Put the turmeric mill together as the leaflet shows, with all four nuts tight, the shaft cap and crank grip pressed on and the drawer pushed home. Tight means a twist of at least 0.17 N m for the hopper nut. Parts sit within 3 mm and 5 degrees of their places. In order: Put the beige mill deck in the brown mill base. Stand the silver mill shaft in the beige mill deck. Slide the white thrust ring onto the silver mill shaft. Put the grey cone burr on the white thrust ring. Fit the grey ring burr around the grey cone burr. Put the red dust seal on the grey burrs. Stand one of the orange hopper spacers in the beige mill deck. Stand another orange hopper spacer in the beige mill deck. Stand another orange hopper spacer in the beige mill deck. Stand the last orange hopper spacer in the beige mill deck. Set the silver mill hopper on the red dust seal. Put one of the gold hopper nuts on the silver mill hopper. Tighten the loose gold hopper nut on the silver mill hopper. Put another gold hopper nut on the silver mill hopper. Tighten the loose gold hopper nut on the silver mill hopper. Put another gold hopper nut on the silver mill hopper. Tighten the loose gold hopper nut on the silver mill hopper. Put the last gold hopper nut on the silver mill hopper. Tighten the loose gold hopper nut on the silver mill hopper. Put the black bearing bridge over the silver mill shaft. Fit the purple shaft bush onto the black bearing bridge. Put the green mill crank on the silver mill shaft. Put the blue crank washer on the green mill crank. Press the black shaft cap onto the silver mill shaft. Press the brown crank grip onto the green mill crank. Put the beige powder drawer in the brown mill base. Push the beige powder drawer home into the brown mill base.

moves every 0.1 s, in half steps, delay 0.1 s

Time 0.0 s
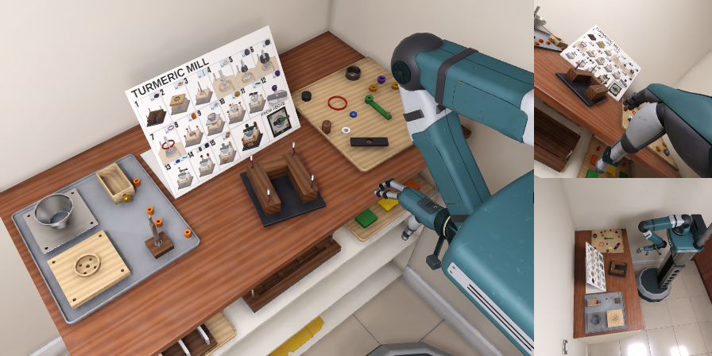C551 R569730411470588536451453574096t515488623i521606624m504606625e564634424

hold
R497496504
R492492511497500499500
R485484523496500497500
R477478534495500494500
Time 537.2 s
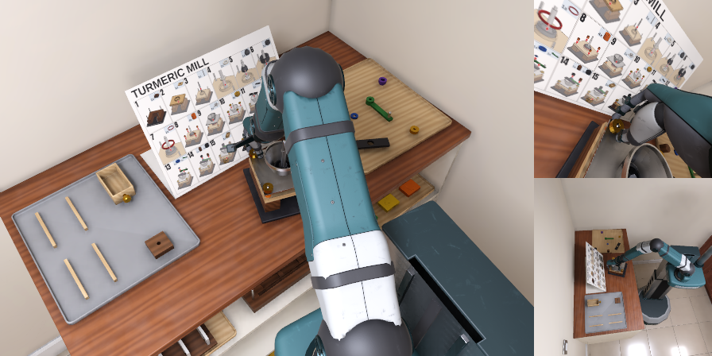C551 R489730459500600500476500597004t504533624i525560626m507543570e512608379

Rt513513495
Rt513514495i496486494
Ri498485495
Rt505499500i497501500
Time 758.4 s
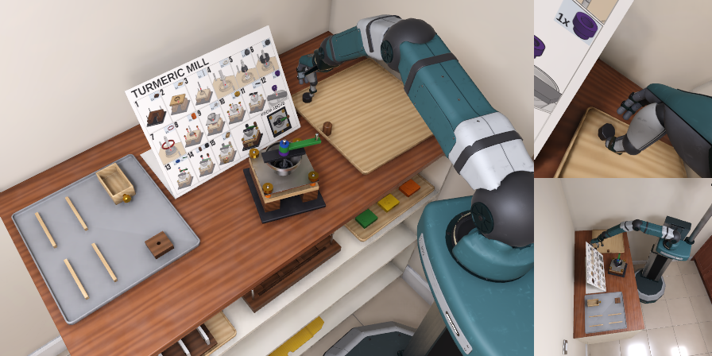C551 R526742532500600501466500594045t515517624i524576625m506577625e563637439

R501508497t500507499i500497499m500497499
R501510497t500503500i500499500m500499500
R502510499500502500500t500499500
R500512500t500498501i500500501m500500501
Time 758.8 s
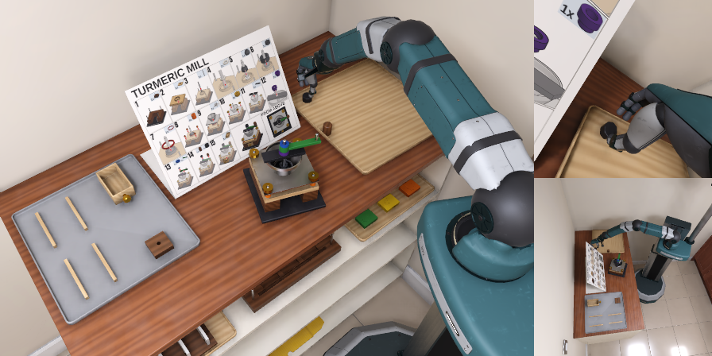C551 R526744532500600500467500594039t515521624i524575625m506575625e563638439

R500512500
R499510498500500500500
R499510498
R500512500
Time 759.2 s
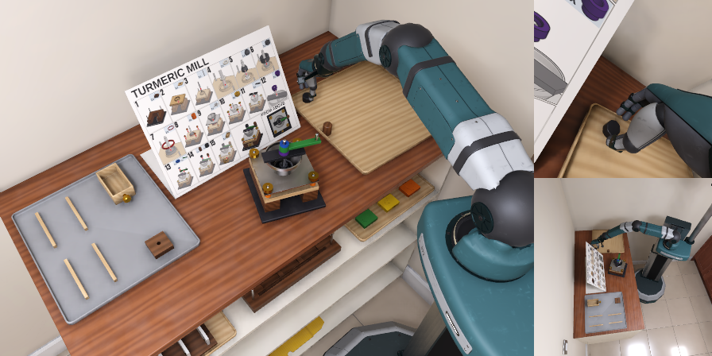C551 R526746532500600500467500594040t515519625i524575626m506575626e563640439

R500512500
R502512499
R502512499
R500512500
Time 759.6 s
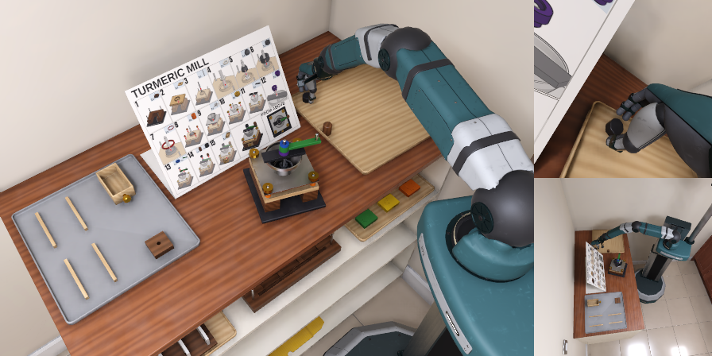C551 R527749532500600500467500594040t515519625i524574626m506575626e563643440

R500510500
R500506500
R500504500
Ri500501500
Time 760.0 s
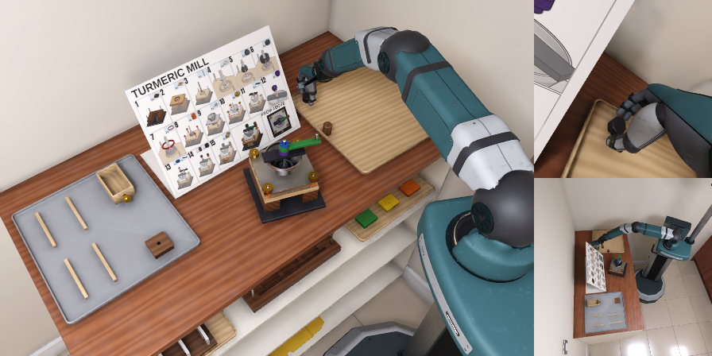C551 R526750532500600500467500594039t515519625i524573626m506575626e563644440

hold
Ri500502500
Rt500506500i500495500m500494500
hold
Rt500506500m500494500
Rt500506500i500495500m500494500
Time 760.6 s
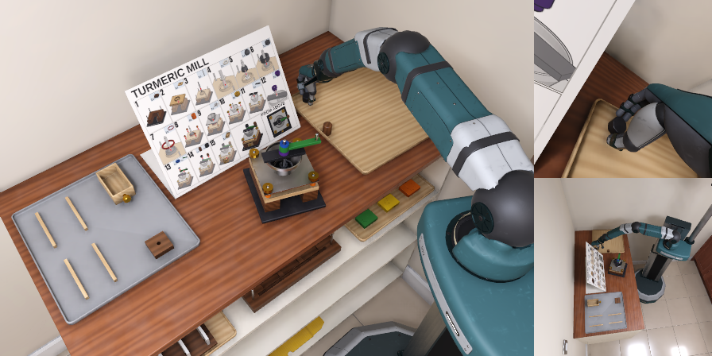C551 R526751532500600500467500594030t515524625i523569625m506570626e562644440

Rt500505500i500495500m500494500
Rt500506500i500495500m500494500
Rt500504499i500498499m500498499
Rt501509497i500497499m500497498
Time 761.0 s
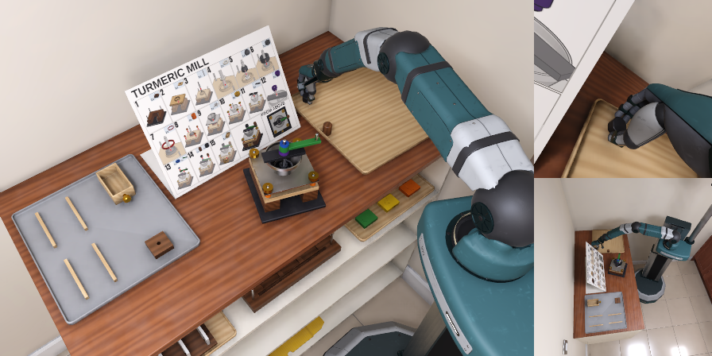C551 R526751532500600500467500594024t515526625i524566626m506565626e562644440

Rt501514496i499495498m500495497
Rt501515495i499493498m500494497
Rt501514496m500493497
hold
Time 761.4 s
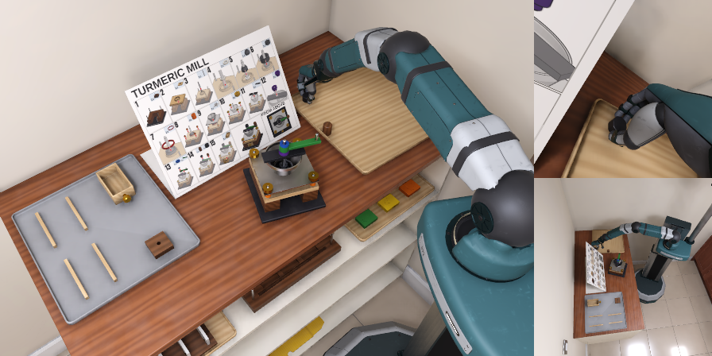C551 R526751532500600500467500594022t515528624i524566625m507565625e562644440

hold
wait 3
R499502498
hold
hold
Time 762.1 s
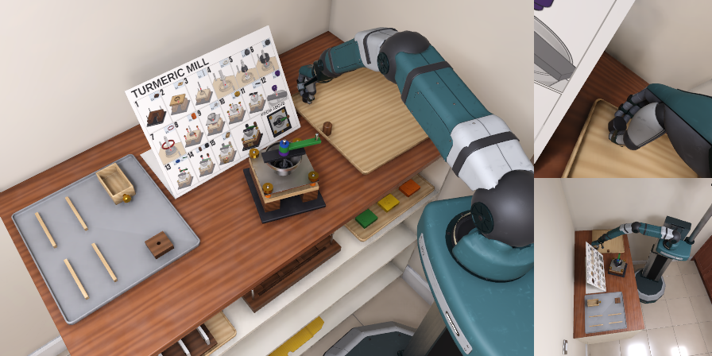C551 R526751532500600500467500594022t515528624i524566625m507565625e562644440

R500500500
R500498500
R502492499
R502484499
R504470498
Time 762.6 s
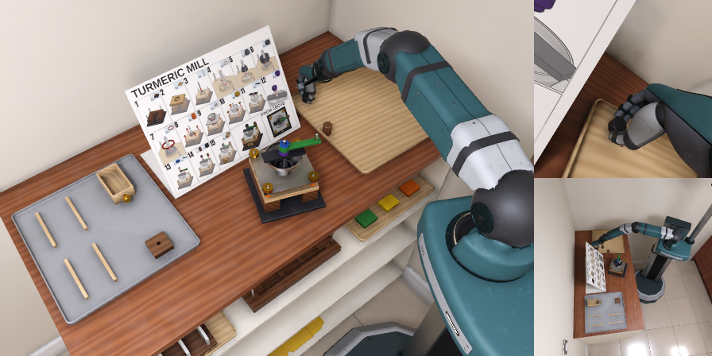C551 R527750531500600500467500594022t515528624i524566625m507565625e563643440

R504458494
R508446485
R514436473
R521428461
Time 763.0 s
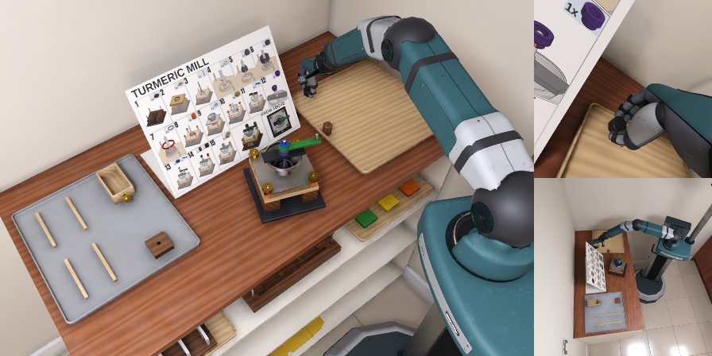C551 R528740529500600501467499594022t515528624i524566625m507565625e564630438

R523424453
R523424446
R519426444
R508434436
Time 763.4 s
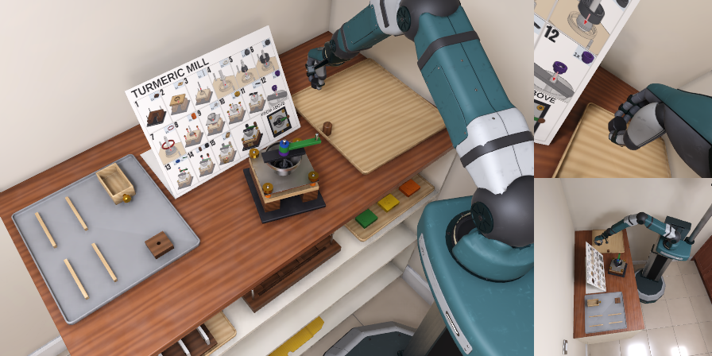C551 R532724519500600501467499595022t515528624i524566625m507565625e566609430

R497440426497496499500
R490446420497494499500
R485448420497492499500
R484450419497492499500
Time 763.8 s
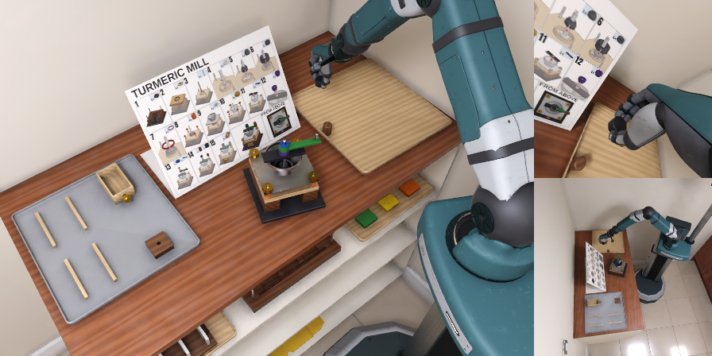C551 R532712503500600501464499593022t515528624i524566625m507565625e567594419

R482454418497492499500
R476460416498490501500
R467468416500488500500
R461480417497486499500
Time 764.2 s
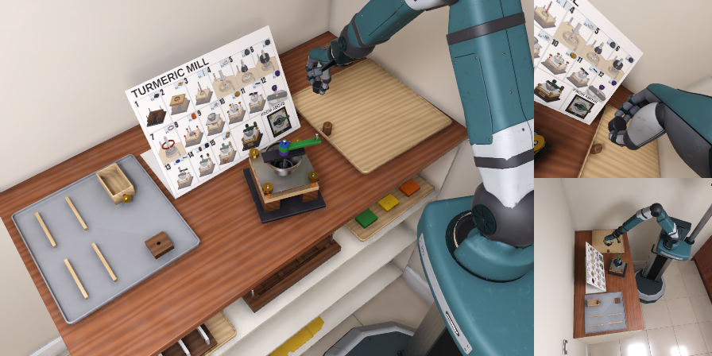C551 R528703486500600501458499591022t515528624i524566625m507565625e568583407

R456492415497484499500
R451498415498484501500
R450500418498484501500
R453502423498484501500
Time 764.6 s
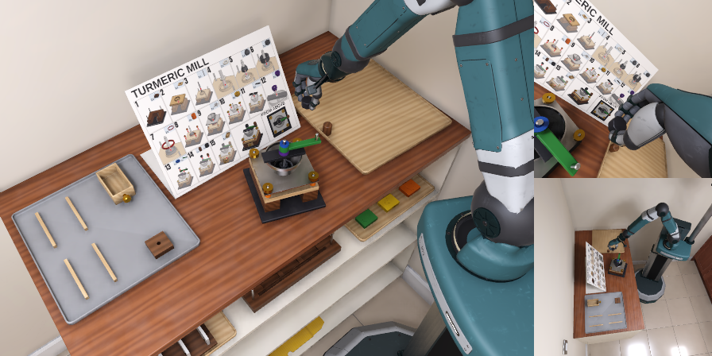C551 R519701468500600500448500585022t515528624i524566625m507565625e566579398

R457506432498484501500
R463512443497486499500
R466516454498488501500
R473516464498492501500
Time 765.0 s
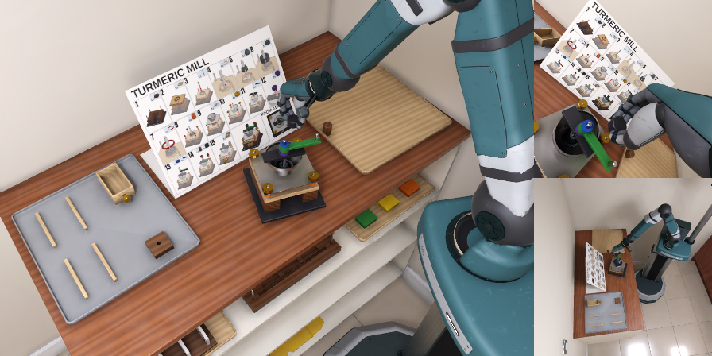C551 R511702455500600499439501579022t515528624i524566625m507565625e563578395

R480516472498494501500
R488512479500494500500
R493508486
hold
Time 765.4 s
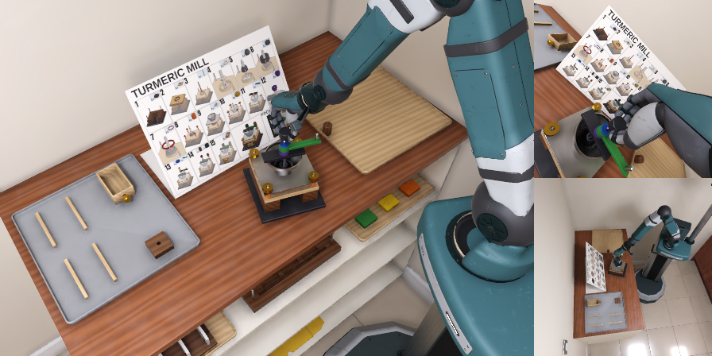C551 R508705450500600499436501576022t515528624i524566625m507565625e560579394

R496500497
hold
Rt502513497i499492498m499494498
hold
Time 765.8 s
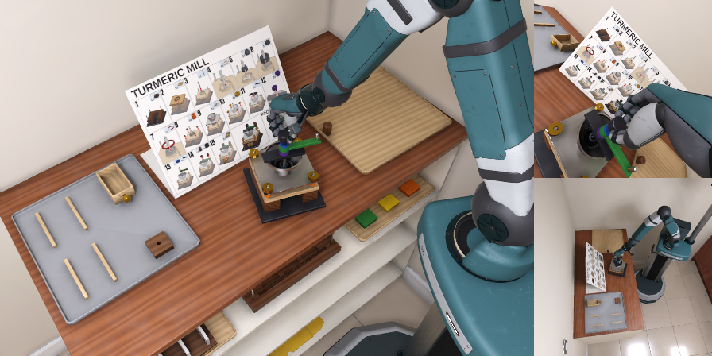C551 R508706449500600499435501576022t515528624i524566625m507565625e560579394

R500502500
hold
R502504499
R501504497
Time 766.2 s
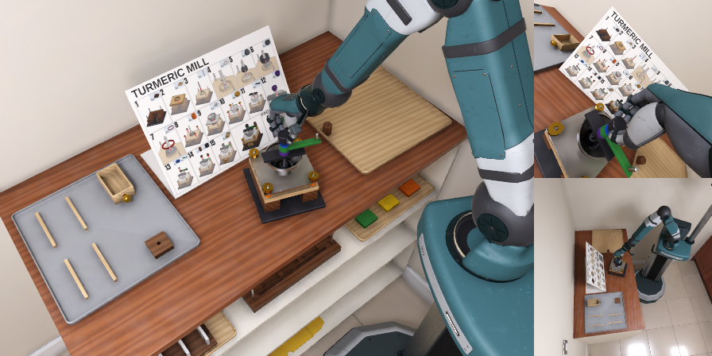C551 R507706449500600499435501576022t516528624i524565625m506565625e560579395

R499504498
hold
R500502500
hold
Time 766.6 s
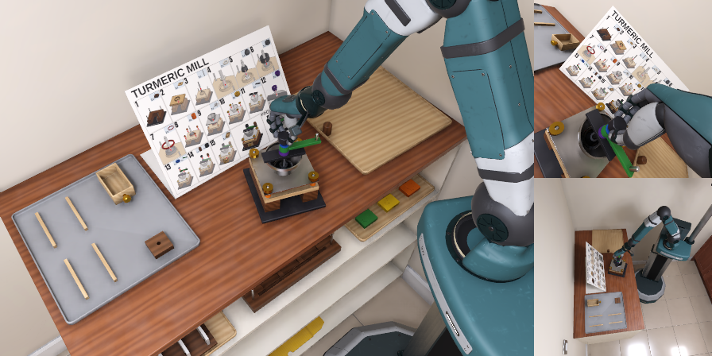C551 R507707449500600499435501576022t516528624i524565625m506565625e560579395

R502502499
R500502500
R500504500
hold
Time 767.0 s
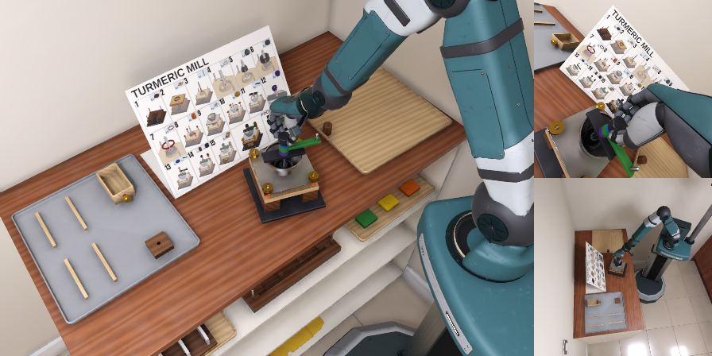C551 R508707449500600499435501576022t516528624i524565625m506565625e559580395

R500502500
R500502500
R500502500t500513497i498492498m500495499
R500502500
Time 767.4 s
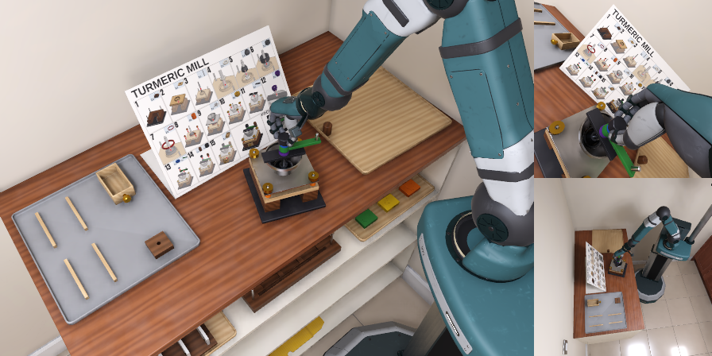C551 R508708449500600499435501576022t516528624i524565625m506565625e559580396

R500502500
R500502500
R500502500
R500502500
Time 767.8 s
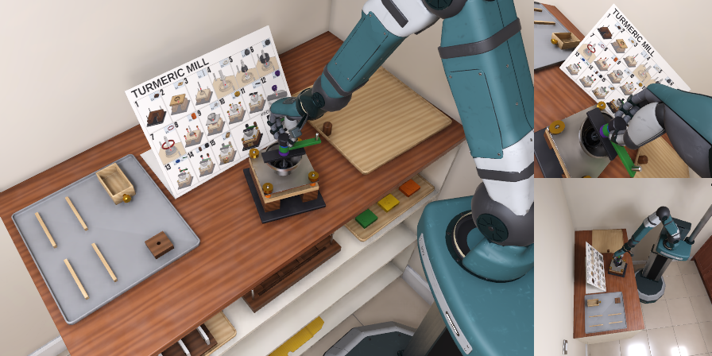C551 R508708449500600499435501576022t515528625i524565625m506565626e559580396

R500502500
R500502500
R500502500
hold
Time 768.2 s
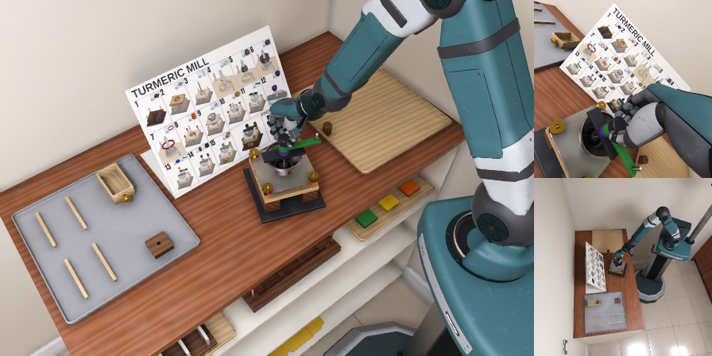C551 R508709449500600499435500576022t515528625i524565625m506565626e559580396

R500504500
hold
R500500500
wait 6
Rt501519494i498489497m500492497
Rt501521493i498488496m500491496
Rt501522493m500490496
R500502500
hold
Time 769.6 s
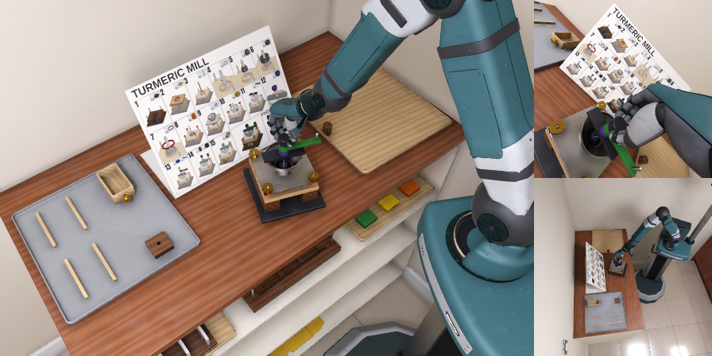C551 R508709449500600499435501576021t515529624i523565625m506564625e559580396

R500504500
hold
hold
R500506500
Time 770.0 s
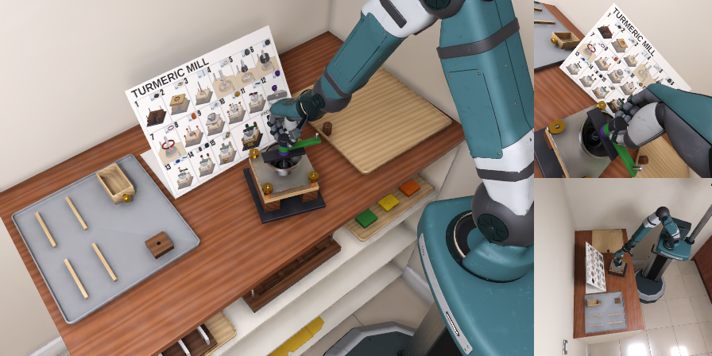C551 R508709449500600499435500576021t515529624i523565625m506564625e558580396

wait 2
R500508500
hold
R501510497
hold
R500510500
R500510500
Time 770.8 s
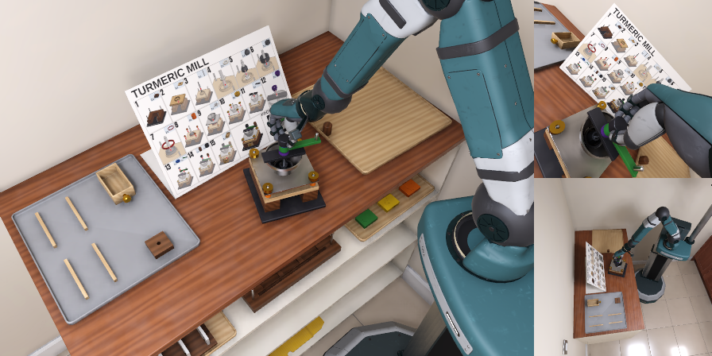C551 R507709449499600499435500576021t515529624i523565625m506564625e558581397

R502512499
hold
R502514499
hold
hold
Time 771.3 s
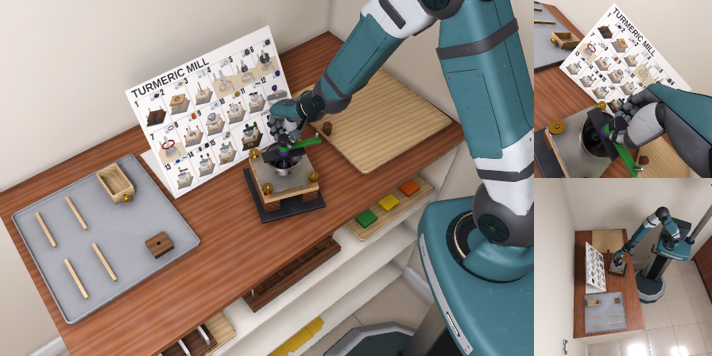C551 R507710449499600500435500576021t515529624i523565625m506564625e558581397

R502512499t501521494m500492498
R500510500t501519494i499490497m500493498
R500508500t501517495
R502506499i499491498m500493498
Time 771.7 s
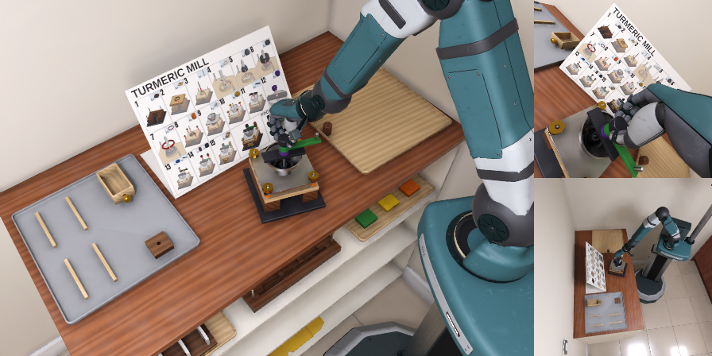C551 R507709449499600499435500576021t515529624i524565625m506564625e558581397

R502504499t501516496m500494498
R501502497t501515496
R499502498
R500502500
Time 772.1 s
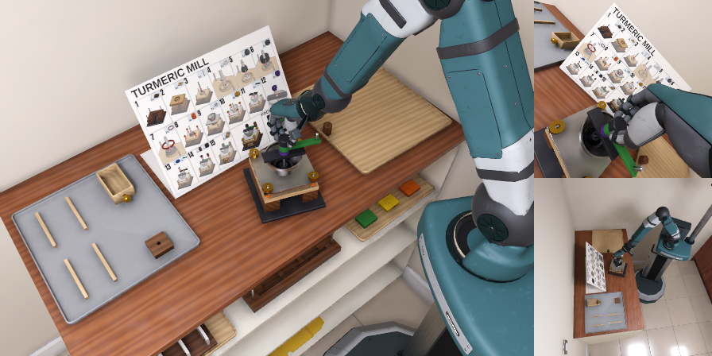C551 R508709449500600499435500576021t515528625i524565625m506564625e558581396

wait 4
Rt501514496
hold
hold
hold
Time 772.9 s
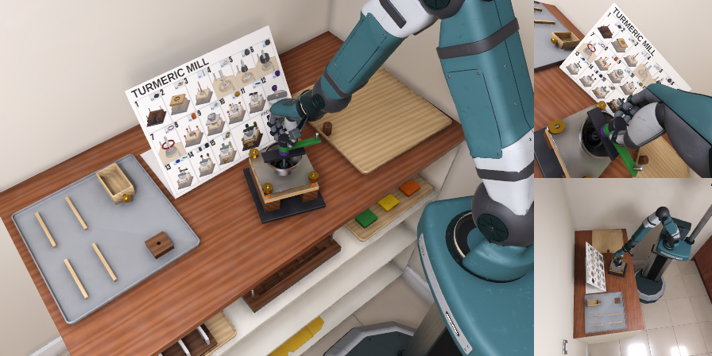C551 R508709449500600499435501576021t515528625i524565625m506564625e558581396

R500500500
hold
R500500500
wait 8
R500498500
hold
hold
R500498500
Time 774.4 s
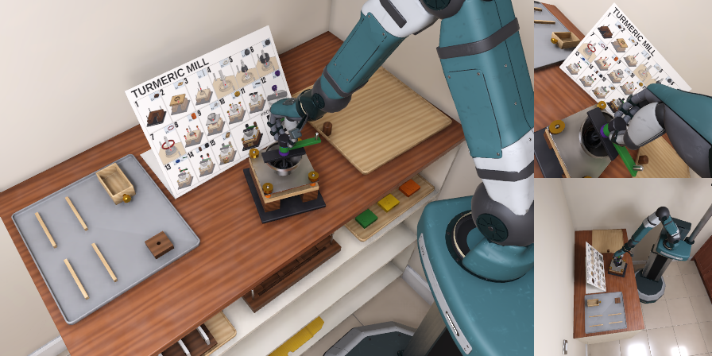C551 R508709449500600499435501576021t515528625i524565625m506564625e559580396

R500496500
hold
hold
Rt502515496m501495498
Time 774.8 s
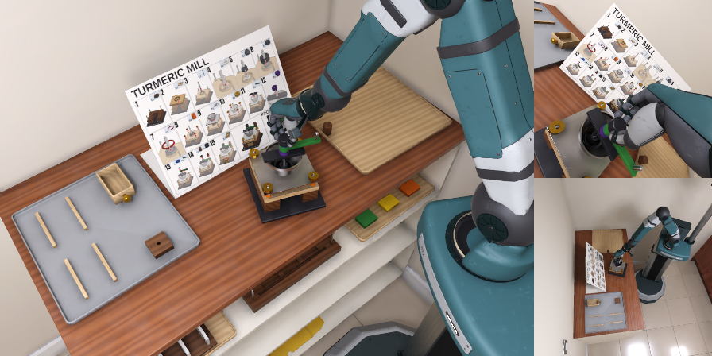C551 R508709449500600499435501576021t515528625i524565625m506564625e559580396

hold
hold
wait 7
R500500500
R499502498
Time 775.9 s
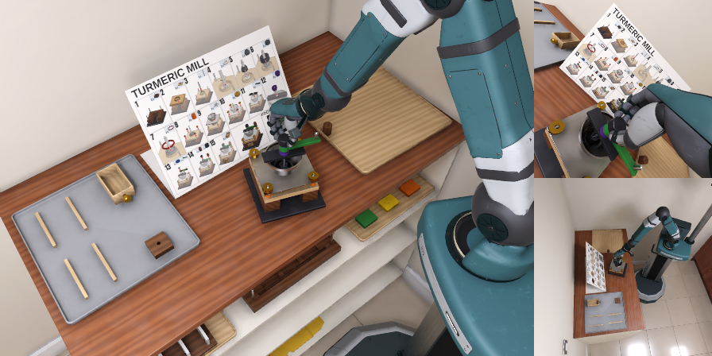C551 R508709449500600499435501576022t515528625i524565625m507565625e559580396

Rt502511497i498494498m500496499
R502500499t501504499i499498499m500499499
Rt500499500i500501500m500501500
Rt500497500i500503500m500503500
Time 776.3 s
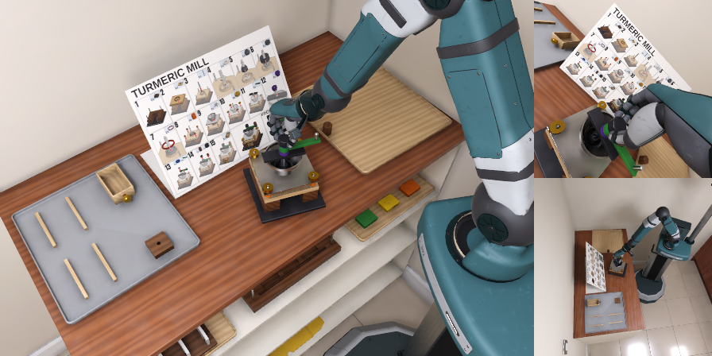C551 R508709449500600499435500576024t515527625i524566625m507565625e559580396

Rt500495500i500505500m500505500
Rt500492500i500509500m500510500
Rt500494500i500507500m499507500
Rt500497500i500503500
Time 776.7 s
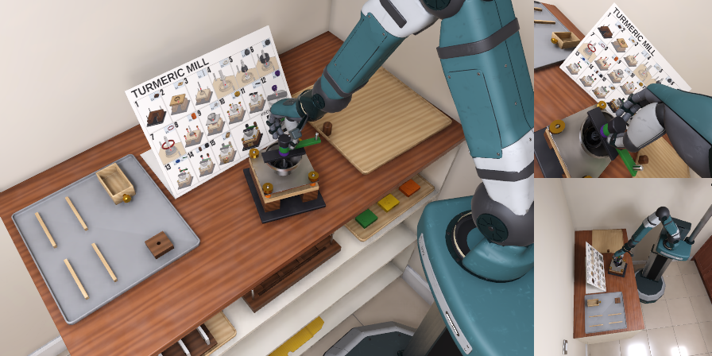C551 R508709449500600499435501576039t515520625i524574625m507574625e559580396

hold
Rm500499500
Rt500499500i500501500m500501500
R500498500
R500494500
R500484500
R500476500
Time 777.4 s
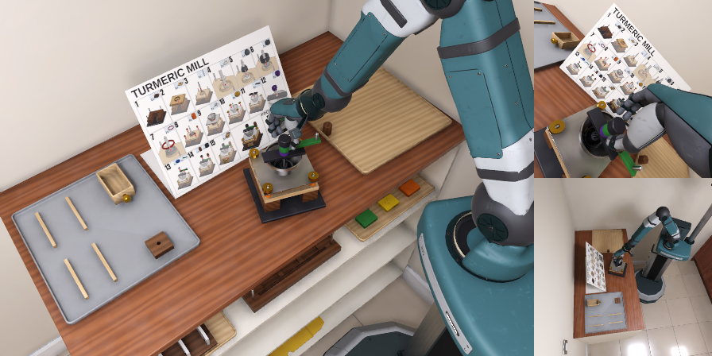C551 R508708449500600499435501576041t515519625i524575625m506575626e559580395

R503470505500502500500
R506470513
R512476521500506500500
R517482530500508500500
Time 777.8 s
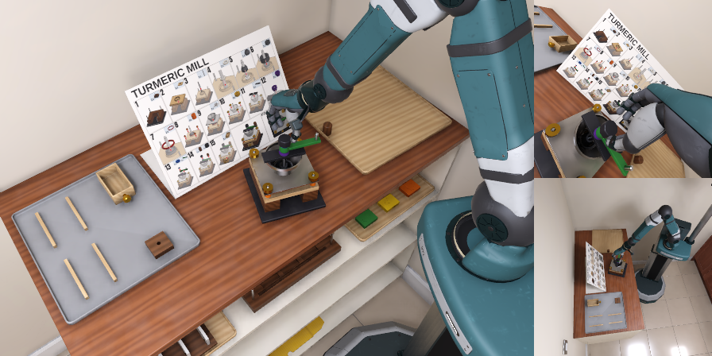C551 R509702451500600499436500577042t515519625i524575625m506575626e563577393

R520490535500508500500
R520494537500508500500
R514498524500506500500
R507500510
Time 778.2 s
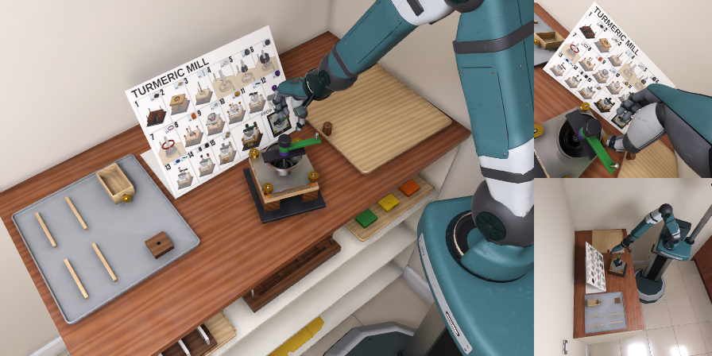C551 R512700458499600499441500581042t515519625i524575625m506575626e564577395

hold
hold
R506500508500502500500
R512502516498506501500
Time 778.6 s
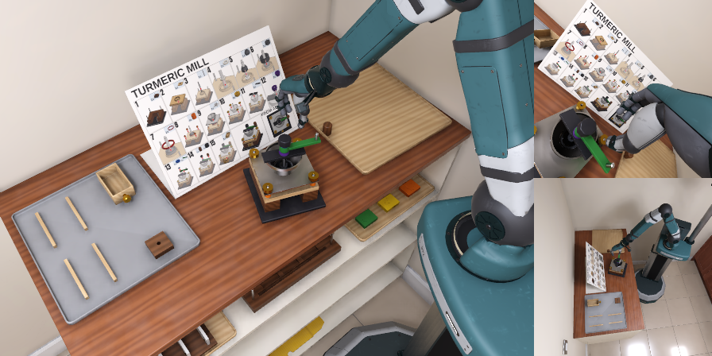C551 R513700459500600499442500581042t515519625i524575625m506575626e565577395

R520504528499510503500
R528504539499514503500
R539506552499520503500
R547510564498522505500
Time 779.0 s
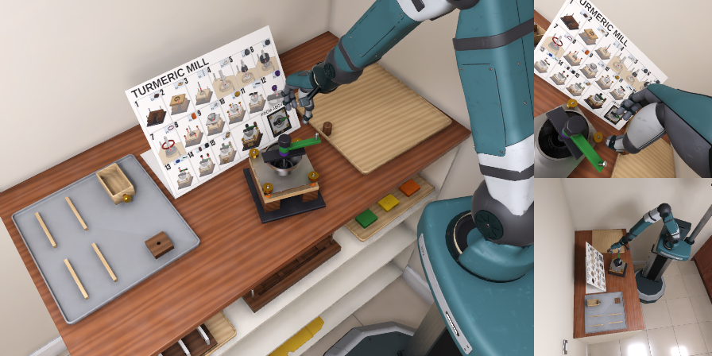C551 R517701465498600498449500586042t515519625i524575625m506575626e566579399

R552516570498526505500
R555522571498526505500
R553536567499524507500
R549550563501522506500m500499500
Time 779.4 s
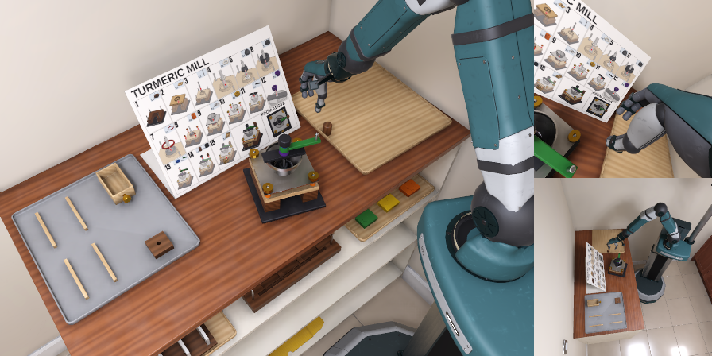C551 R528705480493600497466500594042t515519625i524575625m506575626e568584408

R544564557499520507500
R536570549499520507500
R531574540499518507500
R528572535500514504500t500501500i500499500
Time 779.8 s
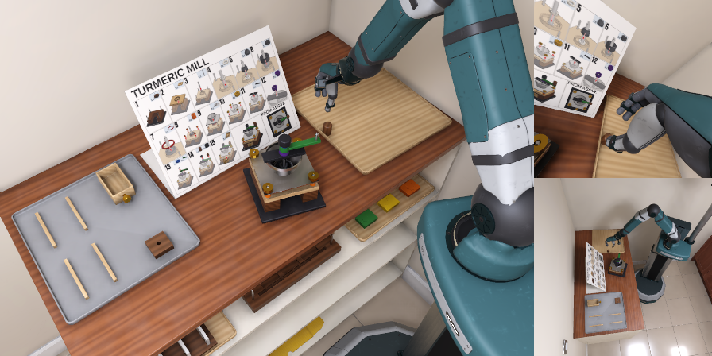C551 R535719491488599497481500598041t515519625i524575625m506575626e568595420

R523566529500510504500
R517558521501508502500
R511548513
R508538507
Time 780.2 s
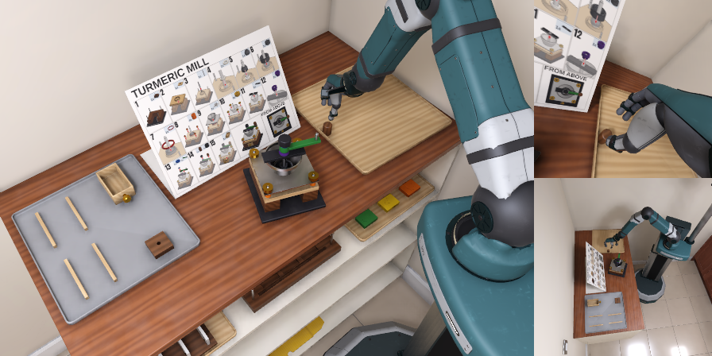C551 R539732496485599498488501599040t515519625i524574625m506575626e568605428

R505526502
R503516501
R501508502
hold
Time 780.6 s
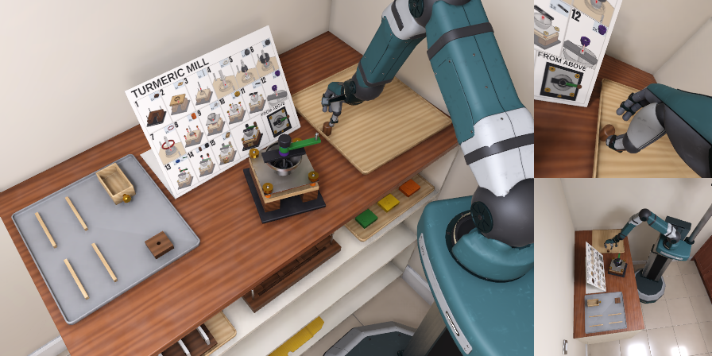C551 R540737497486599498488500599040t515519625i524574625m506575626e568608430

hold
hold
R499502498m500499500
R499508498
R500512500
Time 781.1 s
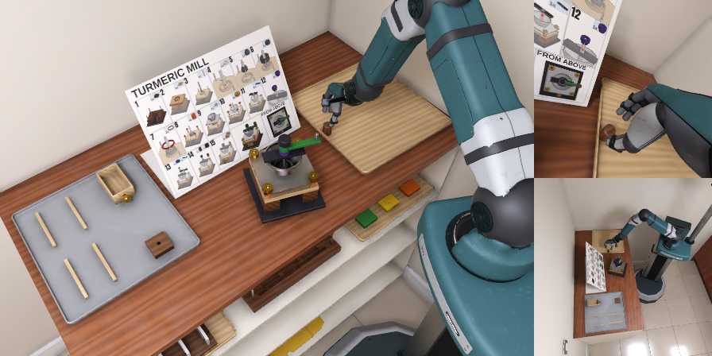C551 R540738497485599498488500599040t515519625i524574625m506574625e568609430

R498512501501502502500
R498512501t500502500i500499500m500499500
R499510498500500500500t500501500
R500510500
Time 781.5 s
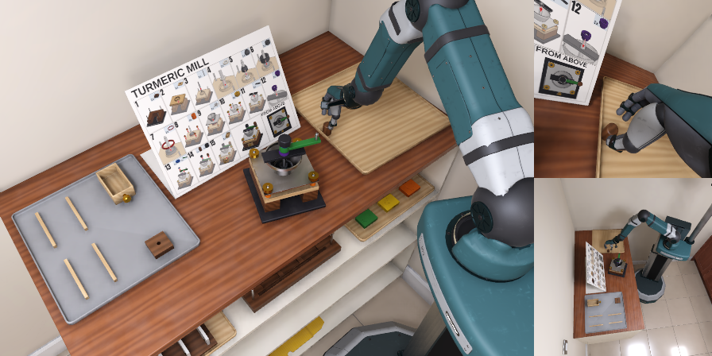C551 R540741497485599499489500599038t515520625i524573625m506573625e567611431

R500512500
R498512501
R498510501
R500510500
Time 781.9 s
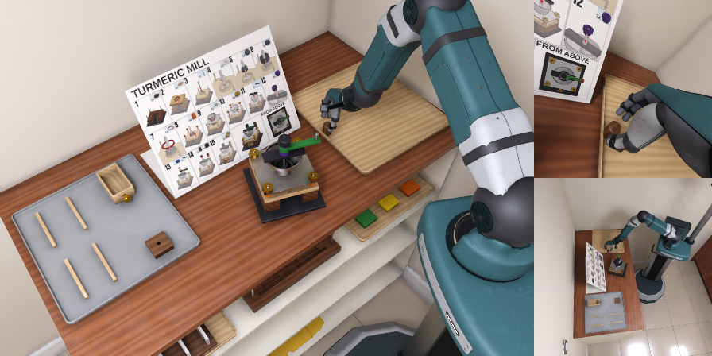C551 R539743497485599498488500599038t515520625i524573625m506573625e567613432

R500510500
R500512500
R500512500
R499512498
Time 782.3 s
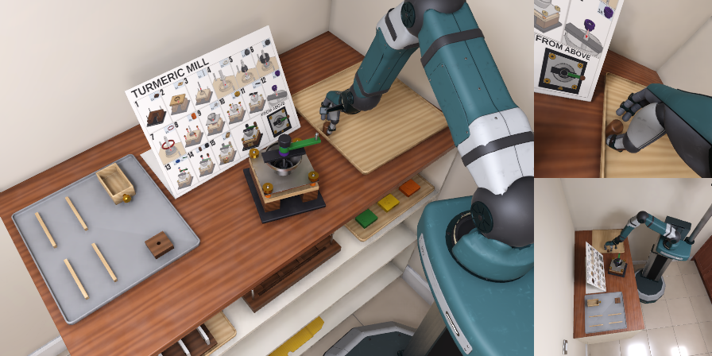C551 R539746497485599498488500599038t515520625i524573625m506573625e566615433

R500508500
R500504500
hold
hold
Rt500502500i500499500m500499500
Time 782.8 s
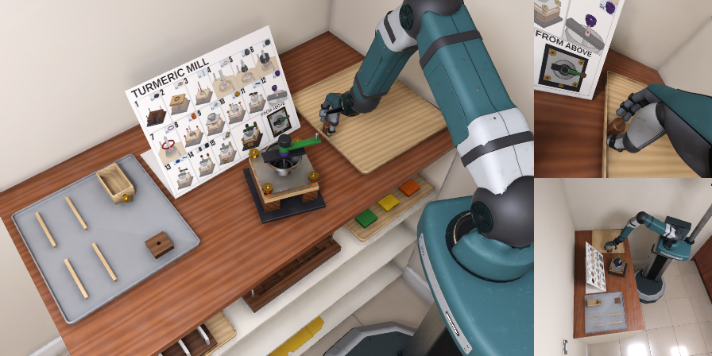C551 R539747497485599499488500599037t515520625i524573625m506573625e566616434

Rt500506499i499497500m500497499
Rt500502500i500499500m500499500
Rt500506499i500497500m500497499
Rt500501500i500499500m500499500
Rt500506499i500497499m500497499
Rt500503500i500495500m500496500
hold
